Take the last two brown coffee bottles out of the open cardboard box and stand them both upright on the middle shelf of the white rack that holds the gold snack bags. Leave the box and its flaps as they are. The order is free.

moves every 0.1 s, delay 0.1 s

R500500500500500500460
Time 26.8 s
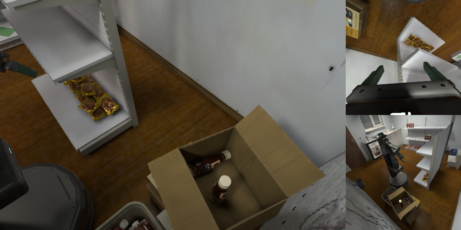C553 R389598362506584554402494520110e303522295

R506501500500499498460
R514502499501497494460
R523504497501496490466
R530506494501494486500
R535507492500493484500
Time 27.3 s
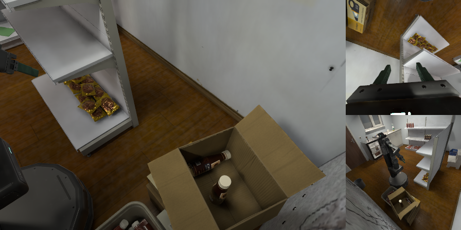C553 R396599361513582555401505515069e305521298

R536507490500493483500
R536507489499493483500
R536508488498493483500
R537509487497492483500
R537509486495492483500
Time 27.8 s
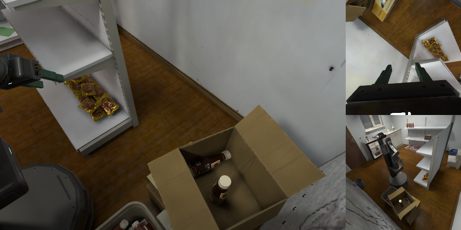C553 R416603356530576558407537501064e314518308

R538510486494493484500
R538510486494493485500
R538510485493492485500
R538510484492491485500
R538511483491492486500
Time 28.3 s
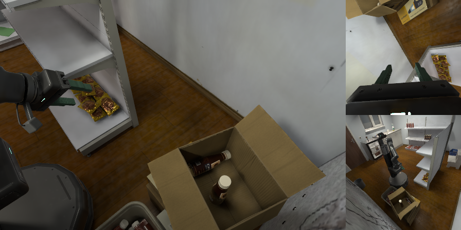C553 R438609348544571555423561481064e331516314

R538512483490492486500
R537512483489491487500
R537512483489491488500
R537513483489492488500
R537513483489491489500
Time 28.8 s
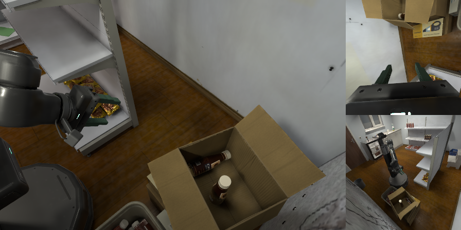C553 R460616338552569550446572457064e352518315

R536513483488491489500
R536513482487491489500
R535513482487491490500
R534513483487491491500
R534513483487491491500
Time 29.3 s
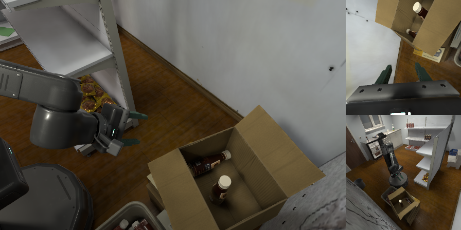C553 R482624328558569543473566430064e375526314

R534513482487491491500
R533513482486491492500
R532513483486491492500
R531513483486491492500
R531512483486490493500
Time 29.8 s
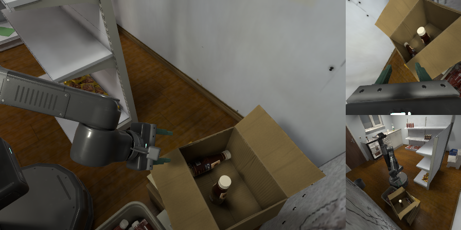C553 R500632319561570537494550414064e388533312

R531512483486490494500
R530513483486491494500
R529513484486491493500
R528512484485491494500
R527511484485491494500
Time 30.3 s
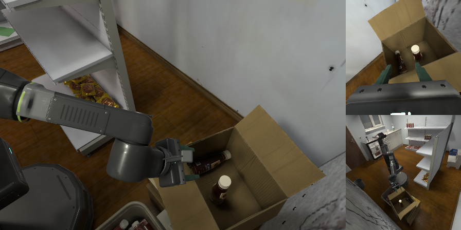C553 R517640310563572529517524404064e403544310

R526511485486491494500
R522509487488492496500
R516506490491495497500
R508503494495497498500
R502500498498499499500
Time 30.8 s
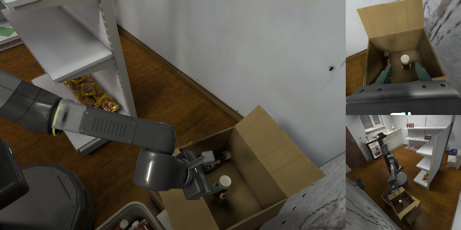C553 R530645303565572523531501405064e413554309

hold
hold
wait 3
R498498500
hold
hold
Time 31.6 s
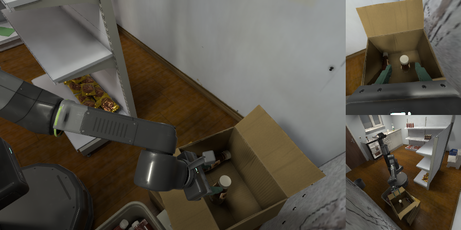C553 R530645303565572522532500405064e413554309

R500500501
R504508501500499500500
R510518501500497500500
R516528503500497499500
R519531505500497499500
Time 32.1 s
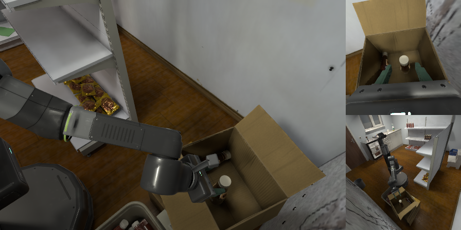C553 R533651304565572524534500406064e416558309

R518526505
R514518505500499500500
R511512505
R509510504
R504505502500500499500
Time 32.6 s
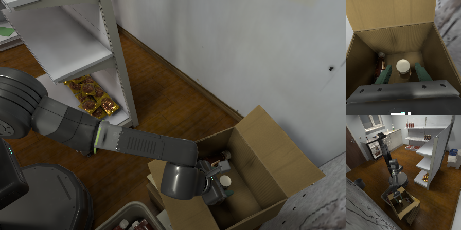C553 R542663306564572525537500407064e425572309

hold
R499498500
R499499500500500500460
R499499500500500500460
R499498500500500500460
R499499500500500500460
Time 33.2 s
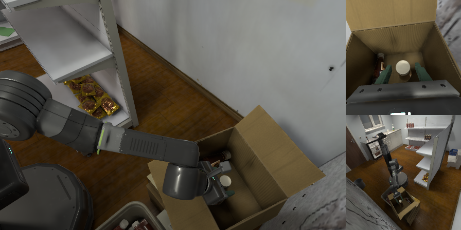C553 R543664307564572525537500407061e426574309

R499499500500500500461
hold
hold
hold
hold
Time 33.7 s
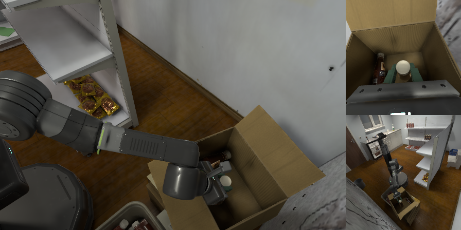C553 R543664307564572525537500407035e426574309

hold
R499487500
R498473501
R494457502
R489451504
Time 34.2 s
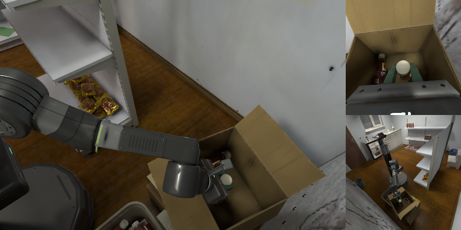C553 R543659307564572525537500407036e425571310

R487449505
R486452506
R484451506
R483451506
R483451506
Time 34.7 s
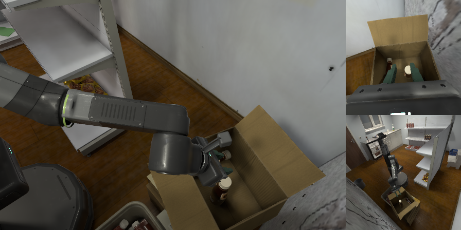C553 R536632309564572525537500407037e413554311

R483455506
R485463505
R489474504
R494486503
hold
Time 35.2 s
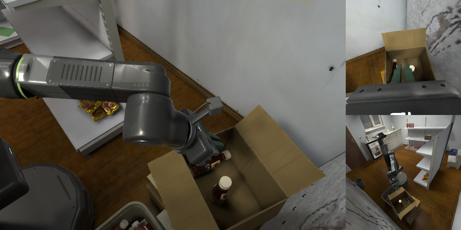C553 R528610312564572525537500407000e401542313

hold
hold
R501510498500500500540
R503522495500500500540
R505534493500500500540
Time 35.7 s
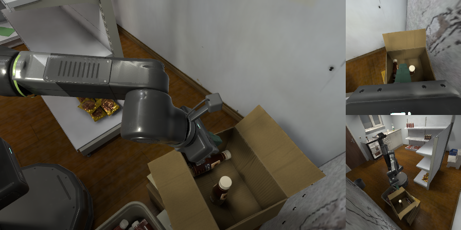C553 R528611312564572525537500407000e402543313

R507541492500500500540
R508546491500500500540
R509547491500500500540
R509547491500500500523
R510547493
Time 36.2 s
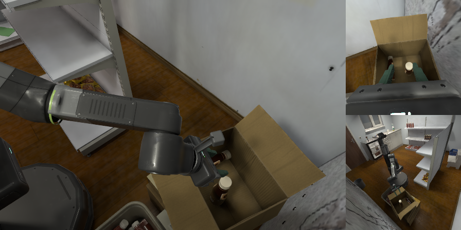C553 R533635308564573526537500407062e412553310

R511545495
R512541496500500499500
R511531498
R510521501
R509514503
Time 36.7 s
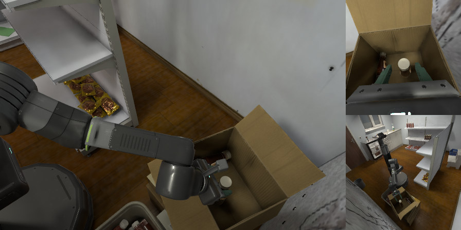C553 R540659305564572526537500407064e423568308

R508511503500500499500
R505505502
hold
hold
R499499500500500500460
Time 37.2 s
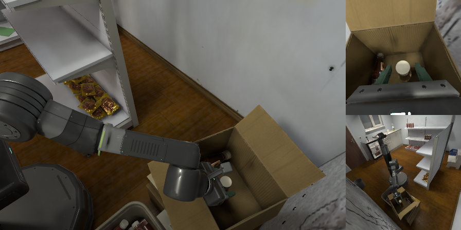C553 R544664306565572526537500407064e427574309

R499499500500500500460
R499499500500500500460
R499498500500500500460
R499498500500500500463
hold
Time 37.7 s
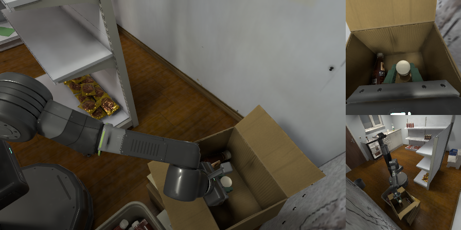C553 R544664306564572526537500407035e427574309

hold
hold
R498486500
R497473501
R494458502
